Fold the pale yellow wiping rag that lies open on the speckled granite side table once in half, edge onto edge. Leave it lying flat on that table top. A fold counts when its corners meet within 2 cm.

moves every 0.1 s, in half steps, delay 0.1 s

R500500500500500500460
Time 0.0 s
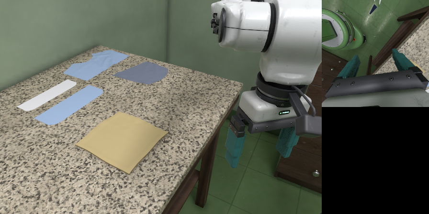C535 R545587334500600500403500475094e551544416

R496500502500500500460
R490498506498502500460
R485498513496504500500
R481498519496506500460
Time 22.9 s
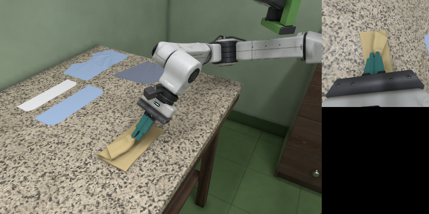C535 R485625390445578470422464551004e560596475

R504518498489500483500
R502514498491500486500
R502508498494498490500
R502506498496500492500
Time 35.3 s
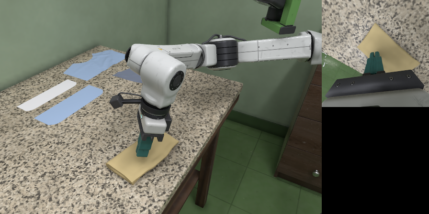C535 R490622371476597495480500598002e549583441

R521454485498500506540e498492496
R527452481498500506540e500500494
R535452478498500506540e500500492
R539452478500500506540e499500486
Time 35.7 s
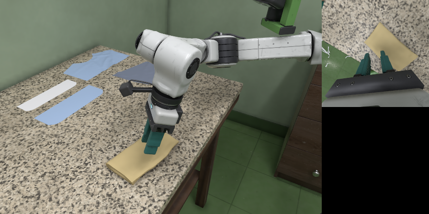C535 R495612368472596494480500598035e549581441

R541456476500500506540e499502480
R543462476498500506540e499502484
R541468476498500506536e499496488
R537474478500500506500e499494488
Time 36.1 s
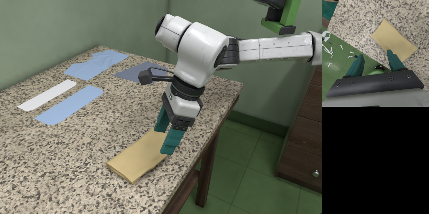C535 R503603363467594493480500598071e549582438

R535476480500500506500e499500484
R529482485e501506486
R523486485498500502500
R517490489
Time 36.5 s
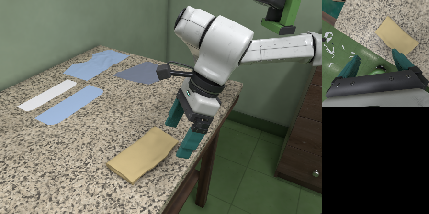C535 R510599359464593493480500598094e549582435

R512496491500500502500
R506496496
R504498498
hold
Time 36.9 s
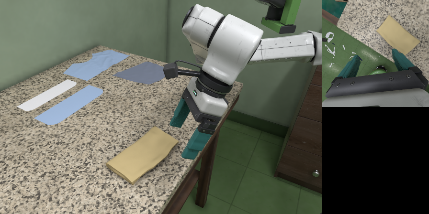C535 R512597357463592493480500598094e549581434

hold
hold
hold
hold
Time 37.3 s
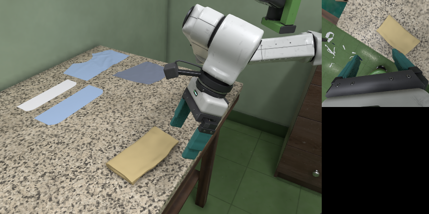C535 R512597357463592493480500598094e549581434

hold
hold
hold
hold
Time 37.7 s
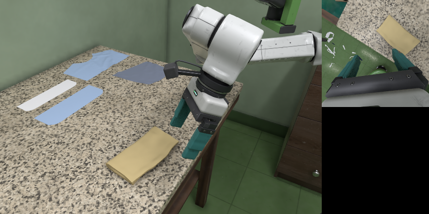C535 R512597357463593493480500598094e549581434

done
